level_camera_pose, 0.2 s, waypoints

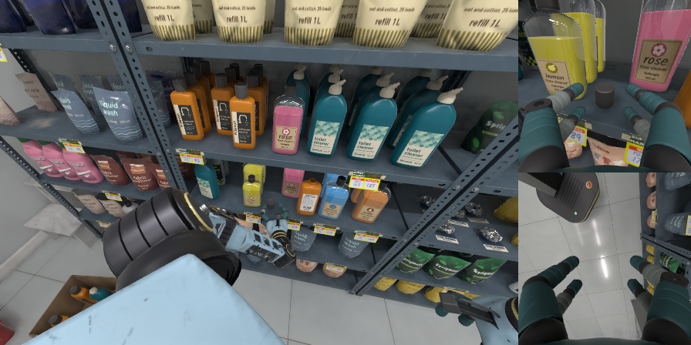R 349 447 52, 0 100 0, 38 0 92, 65, tips 19 -41 131, 19 41 131, -19 41 131, -19 -41 131. L 59 706 528, -11 14 98, 99 0 11, 54, tips 19 35 131, 19 -35 131, -19 -35 131, -19 35 131. Camera 1486, 0 67 74, 100 0 0
R587612263500600500538500592065t500500500i500500500m500500500r500500500 L515677382489514598599500511054t500500500i500500500m500500500r500500500

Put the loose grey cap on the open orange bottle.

R587612263500600500538500592066i500501500m500501500r500499500 L514678391490514598599500511054i500500499m500500499r500500499
